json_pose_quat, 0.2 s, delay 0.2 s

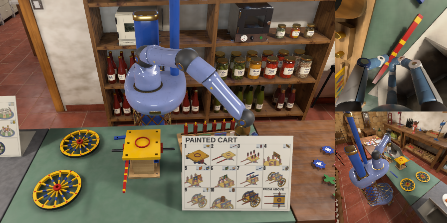R 483 404 42, 0 0 -100, 100 3 0, 5, tips 0 -14 146, 5 7 144, -5 7 144. Base. Camera 1284 90 937, -80 1 -60, 3 100 -2
{"arm": {"position": [0.483, 0.404, 0.042], "rotation": [0.001, 0.697, 0.717, 0.001], "gripper": 0.005, "thumb": [0.000, -0.014, 0.146], "index": [0.005, 0.007, 0.144], "middle": [-0.005, 0.007, 0.144]}, "base": [0.000, 0.000, 0.000]}

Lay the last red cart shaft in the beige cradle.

{"arm": {"position": [0.483, 0.403, 0.070], "rotation": [0.001, 0.700, 0.714, 0.000], "gripper": 0.023, "thumb": [0.000, 0.013, 0.129], "index": [-0.020, -0.012, 0.121], "middle": [0.020, -0.012, 0.121]}}
